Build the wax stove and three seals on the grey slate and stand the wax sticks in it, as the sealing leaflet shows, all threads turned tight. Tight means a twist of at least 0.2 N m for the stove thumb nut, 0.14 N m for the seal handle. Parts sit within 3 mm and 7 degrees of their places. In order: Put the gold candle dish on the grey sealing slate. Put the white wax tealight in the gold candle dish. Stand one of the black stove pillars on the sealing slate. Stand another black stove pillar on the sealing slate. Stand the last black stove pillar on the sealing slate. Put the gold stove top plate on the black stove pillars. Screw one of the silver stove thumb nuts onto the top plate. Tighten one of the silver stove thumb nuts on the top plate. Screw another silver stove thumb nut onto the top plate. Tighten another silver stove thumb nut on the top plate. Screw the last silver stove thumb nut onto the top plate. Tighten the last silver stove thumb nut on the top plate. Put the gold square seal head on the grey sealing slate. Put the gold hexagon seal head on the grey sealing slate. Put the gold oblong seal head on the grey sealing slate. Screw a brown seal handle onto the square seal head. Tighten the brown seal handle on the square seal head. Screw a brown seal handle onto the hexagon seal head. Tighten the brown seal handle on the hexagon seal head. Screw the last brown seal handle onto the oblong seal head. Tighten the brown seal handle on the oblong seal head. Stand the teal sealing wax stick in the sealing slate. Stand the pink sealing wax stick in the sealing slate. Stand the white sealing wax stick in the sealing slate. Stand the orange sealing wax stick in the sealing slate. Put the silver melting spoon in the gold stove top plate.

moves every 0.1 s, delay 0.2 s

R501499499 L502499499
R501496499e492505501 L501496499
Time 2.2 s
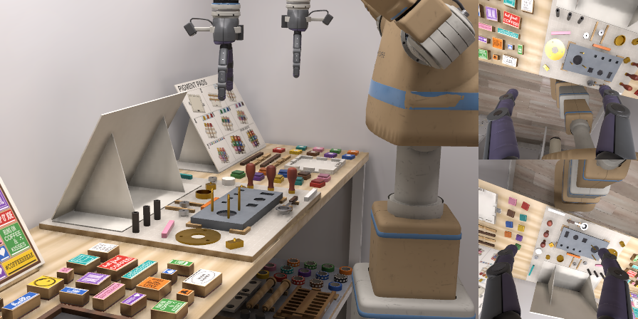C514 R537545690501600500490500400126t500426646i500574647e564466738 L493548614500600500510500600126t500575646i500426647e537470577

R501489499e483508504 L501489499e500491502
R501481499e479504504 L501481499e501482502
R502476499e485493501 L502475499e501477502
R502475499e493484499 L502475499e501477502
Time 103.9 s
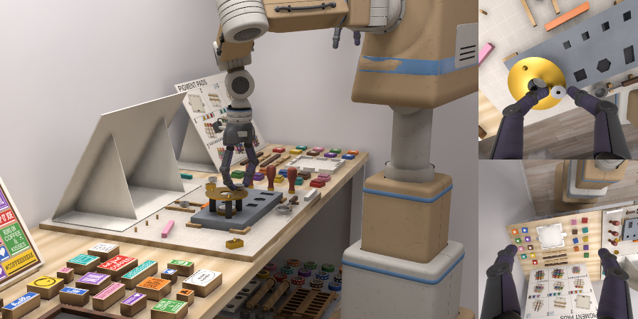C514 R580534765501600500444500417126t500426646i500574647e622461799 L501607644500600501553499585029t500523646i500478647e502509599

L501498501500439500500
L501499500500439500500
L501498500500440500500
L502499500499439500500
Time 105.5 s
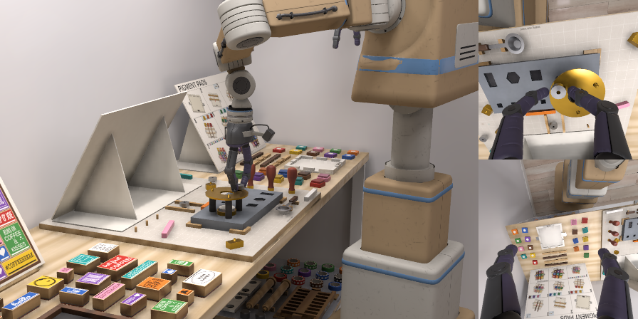C514 R580534765501600500444500417126t500426646i500574647e622461799 L501608644500600500485500401029t500523646i500478647e503513597

hold
hold
Lt500495500i500505500
hold
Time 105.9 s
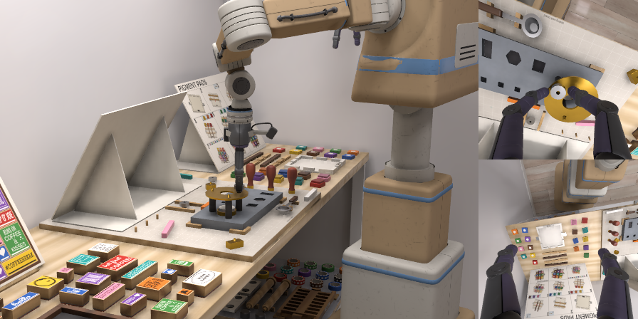C514 R580534765501600500444500417126t500426646i500574647e622461799 L501608644500600500498500400029t500523646i500478647e503513597

Lt500495500i500505500
Li500502500
Lt500494498i500508497
Lt500489495i500517493
L502498501500504500500t500485493i500523490
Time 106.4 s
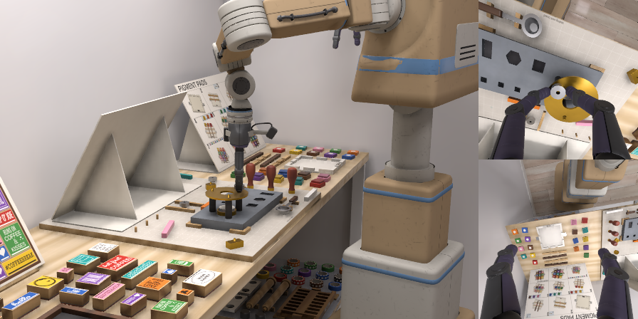C514 R580534765501600500444500417126t500426646i500574647e622461799 L501608644500600500498500400020t500518646i500481647e503513597

L502498501500521500500e497495505
L502498501500539500500t500485494
L502498500500550500500
L502498500500552500500
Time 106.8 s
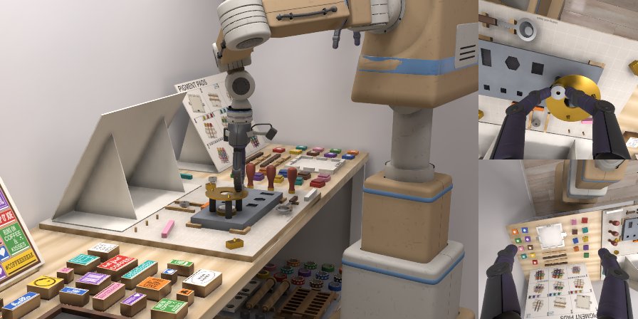C514 R580534765501600500444500417126t500426646i500574647e622462799 L501608644500600500470500404018t500518645i500483646e503512598

L501498500500553500500
L501498501500552501500
L502498501500551501500
L502498500500553500500e498495503
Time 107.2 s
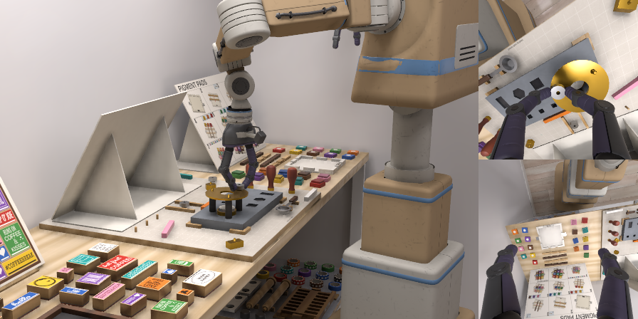C514 R580534765501600500444500417126t500426646i500574647e622461799 L501608644500600500414500449018t500517645i500483646e503512598

L501498500500552500500
L501498500500550500500
L502498500500531501500
hold
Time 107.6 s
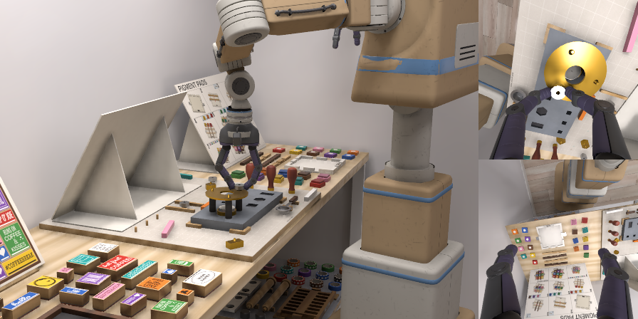C514 R580534765501600500444500417126t500426646i500574647e622461799 L501608644500600500403500526018t500517645i500483646e502511599

L502498500500502500500
hold
hold
L501498500500523500500t500483493i500525489
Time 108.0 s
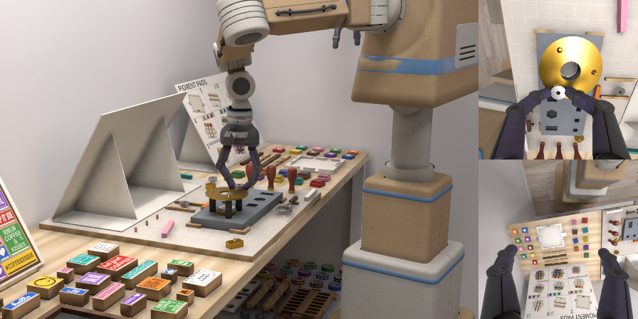C514 R580534765501600500444500417126t500426646i500574647e622461799 L501608644500600500405500531018t500517645i500483646e502511599

L501498500500546500500t500477489i500532483
L502498500500557501500i500533482
L502498501500559501500t500476489
L501497500500558500500e498495504
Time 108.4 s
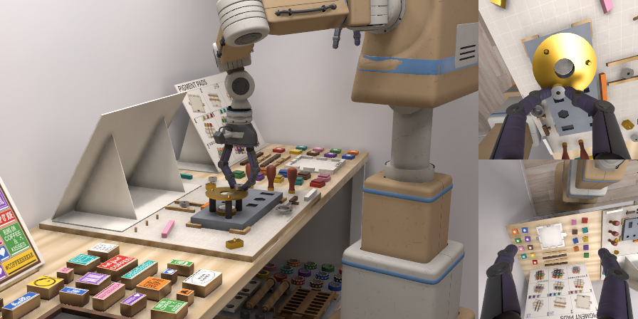C514 R580534765501600500444500417126t500426646i500574647e622461799 L501608644500600500440500580017t500517645i500484646e502511599

L501497500500556500500
L501498500500536500500i500533482
L502498500500514500500
hold
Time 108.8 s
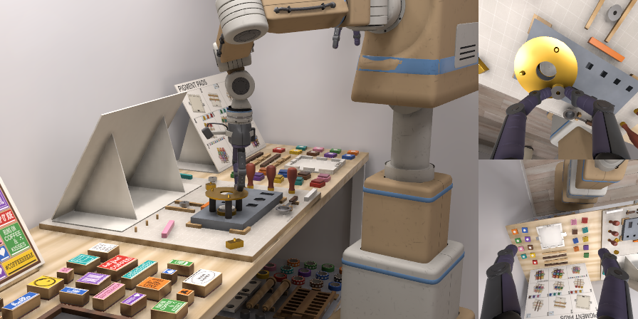C514 R580534765501600500444500417126t500426646i500574647e622461799 L501608644500600500498500600017t500517645i500484646e502509599

hold
L502498500500520500500
L502498500500536500500
L501498500500529501500
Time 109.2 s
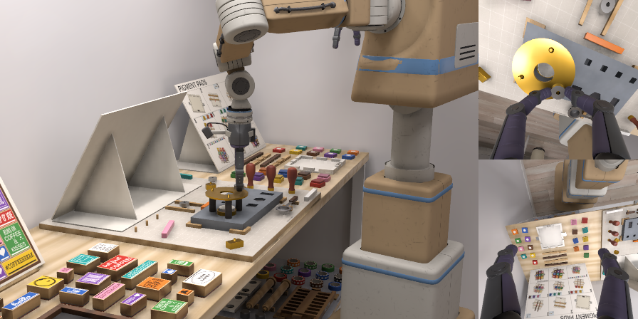C514 R580534765501600500444500417126t500426646i500574647e622461799 L501608644500600500508500600017t500517645i500484646e502509599

hold
hold
hold
L501498500500514500500
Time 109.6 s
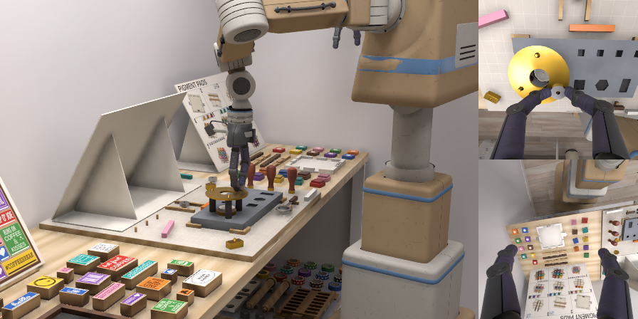C514 R580534765501600500444500417126t500426646i500574647e622461799 L501608644500600500533500595017t500517645i500484646e502509599

L501498500500526500500
L501498500500521500500
L502498500500509500500
hold
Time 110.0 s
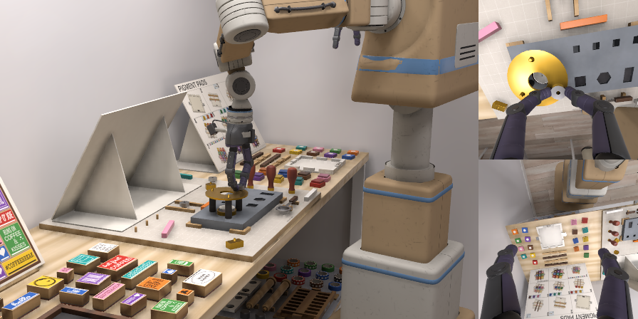C514 R580534765501600500444500417126t500426646i500574647e622461799 L501608644500600500553500585017t500517645i500483646e502509599

hold
L501498500500502500500t500488495i500518493
L501497500500504500500t500499500i500501500
Lt500502500i500498500
L502496501t500504500i500496500
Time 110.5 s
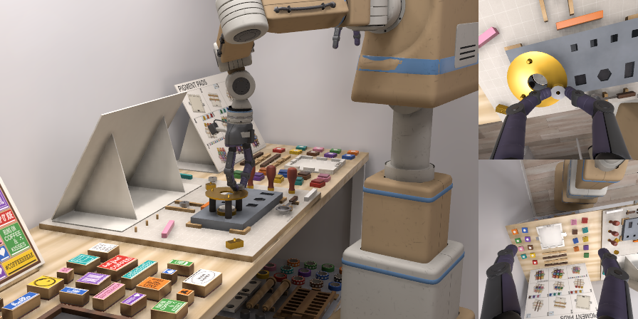C514 R580534765501600500444500417126t500426646i500574647e622461799 L501608644500600500556500583019t500518646i500483646e502509599

L502491500500500500500t500507500i500493500
L501485500500498500500t500507500i500493500
L499482501500496500500t500504500e499489501
L497483503500493500500i500498500
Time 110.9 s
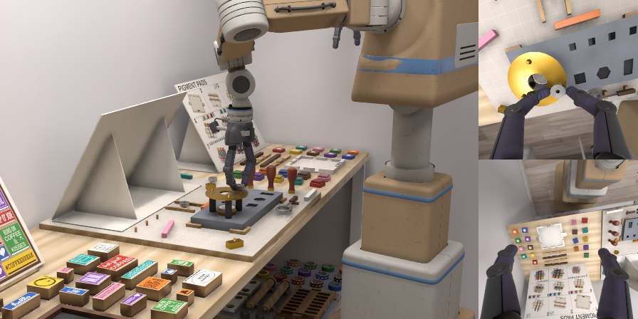C514 R580534765501600500444500417126t500426646i500574647e622461799 L501605644500600500556500583032t500525646i500476646e502508598

L490489508500483500500
L483496513500472500500
L475502518499461500500
L470505521499454500500
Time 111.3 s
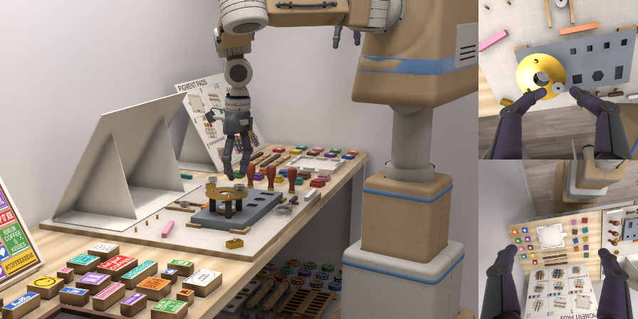C514 R580534765501600500444500417126t500426646i500574647e622461799 L496601647500600501535499594036t500526646i500474646e501505601

L467506523500450500500
L467507522500449501500
L468507522500449501500
L468508522500450501500
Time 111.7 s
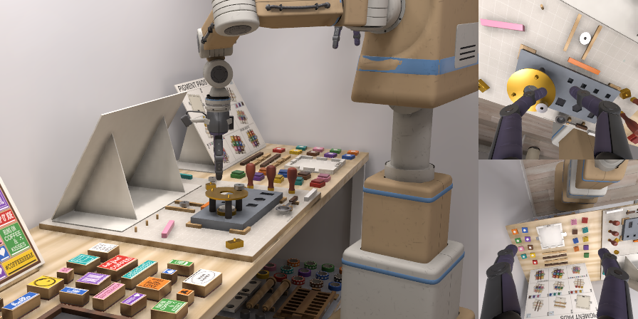C514 R580534766501600500444500417126t500426646i500574647e622461799 L485603655501600500477500597036t500526646i500474646e497508612

L470511521500454501500
L473514519500458502500
L481519513500469502500
L489522508500481501500
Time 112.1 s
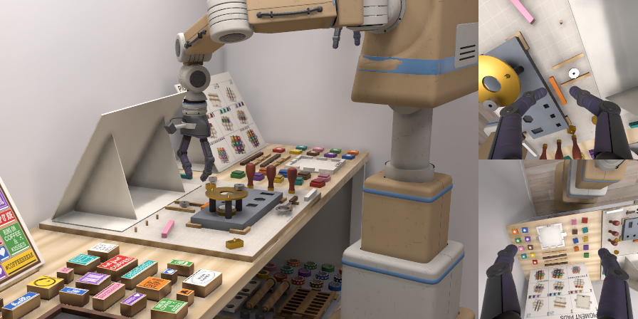C514 R580534765501600500444500417126t500426646i500574647e622461799 L470609665501600500416501554036t500526646i500474646e496514626

L496520503500492501500
L499516501
L501511499500500501500
L501507499
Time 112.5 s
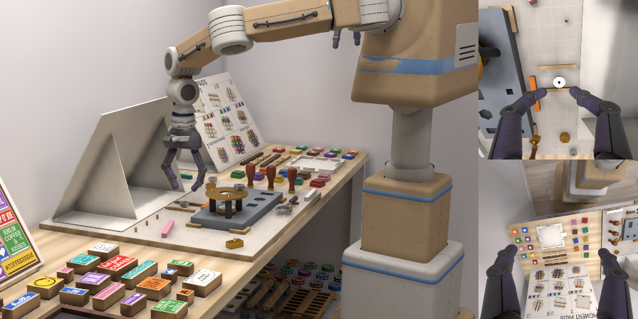C514 R580534766501600500444500417126t500426646i500574647e622461799 L467617667501600500408501538036t500526646i500474646e497520632

hold
hold
L502498500
hold
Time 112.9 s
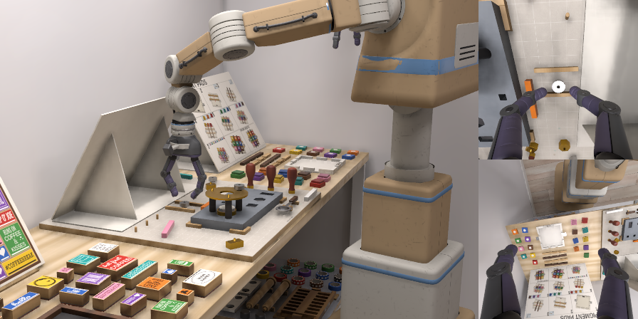C514 R580534765501600500444500417126t500426646i500574647e622461799 L466620667500600500408500538036t500526646i500474646e497521633

hold
L501503500
L501507500
L502510501
L502510501
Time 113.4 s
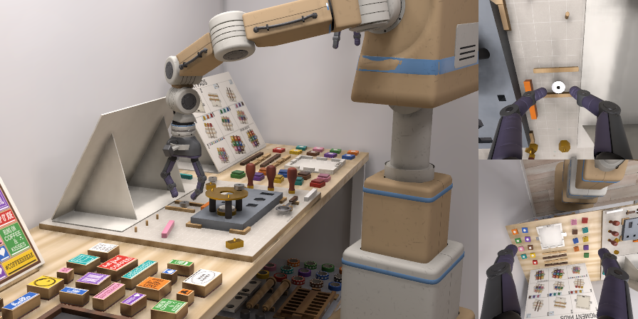C514 R580534765501600500444500417126t500426646i500574647e622461799 L466622667500600500408500538036t500526646i500474646e497522634

L502508500
L502505500
hold
L501499499
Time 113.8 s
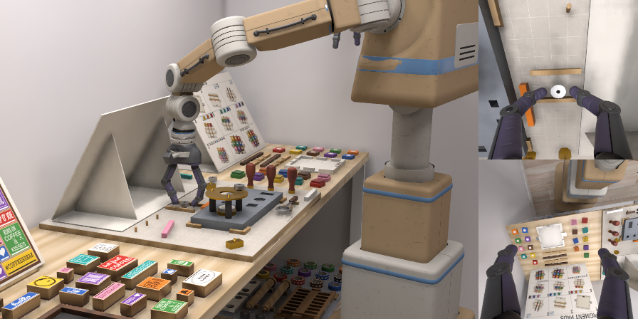C514 R580534765501600500444500417126t500426646i500574647e622461799 L467626668500600500408500538036t500526646i500474646e498525635

L501498499
hold
Lt500495500i500505500
hold
Lt500495500i500505500
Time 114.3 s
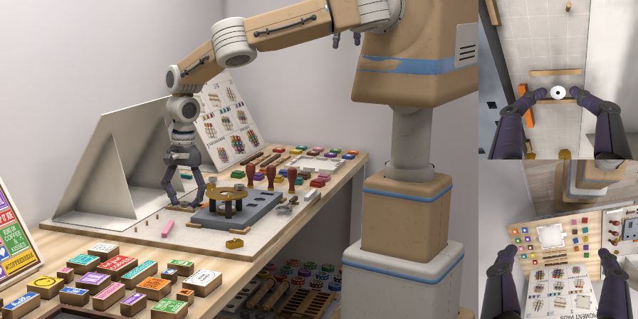C514 R580534765501600500444500417126t500426646i500574647e622461799 L466626668500600500408500538035t500526646i500474646e498525635

Lt500495500i500505500
Lt500495500i500505500
Lt500495500i500505500
Lt500498499i500504499
